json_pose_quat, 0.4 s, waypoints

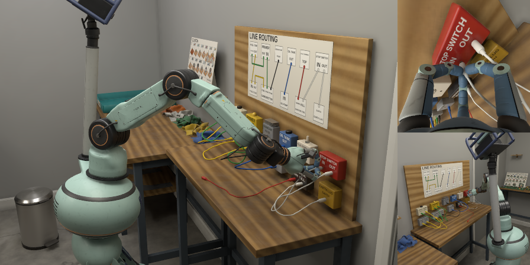R 612 -440 157, 90 4 -42, -42 -2 -91, 7, tips 0 -10 132, 12 5 133, -12 5 134. Base. Camera -231 -1573 714, 33 90 -29, 94 -35 -2
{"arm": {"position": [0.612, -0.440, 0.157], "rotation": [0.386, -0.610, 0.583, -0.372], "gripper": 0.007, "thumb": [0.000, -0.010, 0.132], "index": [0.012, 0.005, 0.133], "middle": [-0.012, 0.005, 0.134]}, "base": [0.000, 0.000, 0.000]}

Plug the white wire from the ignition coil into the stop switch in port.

{"arm": {"position": [0.616, -0.440, 0.157], "rotation": [0.387, -0.611, 0.583, -0.372], "gripper": 0.000, "thumb": [0.000, -0.011, 0.132], "index": [0.008, 0.004, 0.132], "middle": [-0.008, 0.004, 0.132]}}
